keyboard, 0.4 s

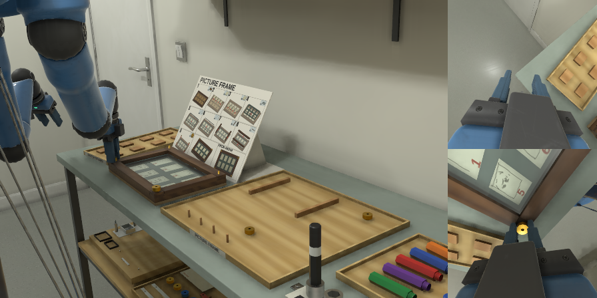R -399 566 1682, 0 100 0, -26 0 -96, 24. L -658 489 1897, 16 82 55, 96 0 -28, 46. Base. Camera 1470, -2 31 95, 100 5 0

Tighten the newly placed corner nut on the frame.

R> z17
